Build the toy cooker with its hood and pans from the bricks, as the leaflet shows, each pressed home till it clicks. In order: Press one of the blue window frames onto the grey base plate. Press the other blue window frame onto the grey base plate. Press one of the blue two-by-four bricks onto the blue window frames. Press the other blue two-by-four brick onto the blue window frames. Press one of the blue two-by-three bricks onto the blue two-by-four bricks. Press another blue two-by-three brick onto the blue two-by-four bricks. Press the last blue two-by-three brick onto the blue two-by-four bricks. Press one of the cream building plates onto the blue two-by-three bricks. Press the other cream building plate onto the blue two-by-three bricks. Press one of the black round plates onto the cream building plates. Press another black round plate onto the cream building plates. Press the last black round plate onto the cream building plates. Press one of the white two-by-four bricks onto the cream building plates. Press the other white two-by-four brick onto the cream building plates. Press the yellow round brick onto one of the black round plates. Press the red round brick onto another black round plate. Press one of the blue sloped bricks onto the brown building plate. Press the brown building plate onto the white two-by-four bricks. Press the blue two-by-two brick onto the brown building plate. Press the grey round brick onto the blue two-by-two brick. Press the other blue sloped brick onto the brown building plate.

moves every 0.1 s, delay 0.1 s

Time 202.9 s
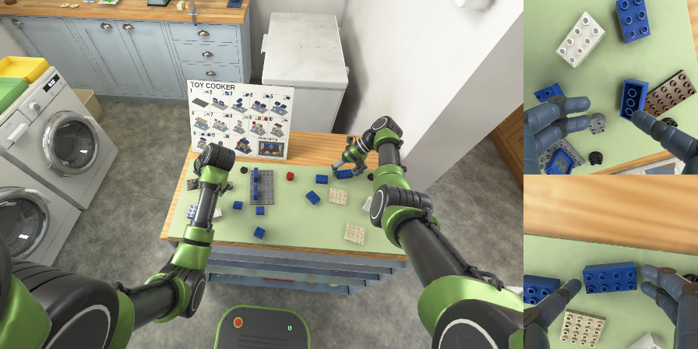C556 R585697387500600500599500514071t500455645i512544646m488544646e577623308 L455689364501600500418501557044t500531629i512470630m488470631e451654272

hold
hold
hold
hold
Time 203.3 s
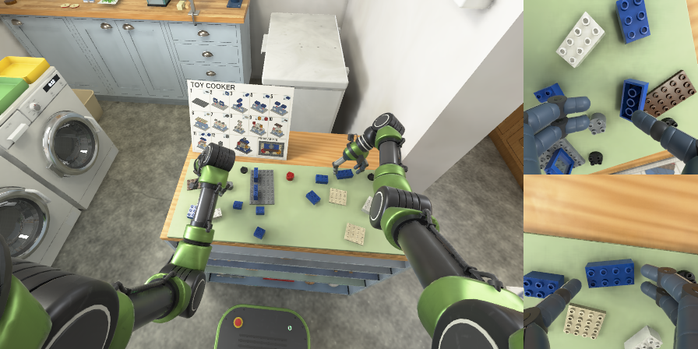C556 R585694387500600500599500514071t500455645i512544646m488544646e577623308 L455689364501600500418501557044t500531629i512470630m488470631e451654272

R499496498501504500500
R500494498501509500500
R500493498500515500500
R499494499500520500500
R499496499500523500500
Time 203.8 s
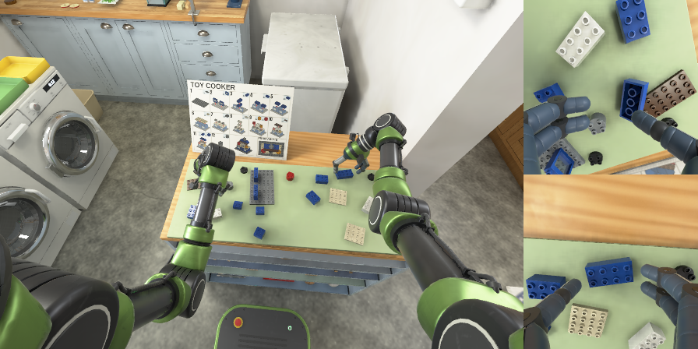C556 R585693387500600500600500503071t500455645i512544646m488544646e576627305 L455689364501600500418501557044t500531629i512470630m488470631e451654272

R499498498500524500500
R499498498500524500500
R499498498500524500500t500504500i500496500m500496500
R500498499501524500500t500512500i500488500m500488500
